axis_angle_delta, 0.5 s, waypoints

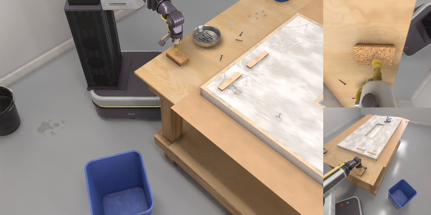R 330 -414 860, 0 0 -100, -85 52 0, 40. Camera 378 -1790 2151, -6 61 -79, 100 4 -5

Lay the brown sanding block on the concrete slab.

position: 0.3 -0.2 -2.1; rotation: 0.02 -0.03 1.00 0.5
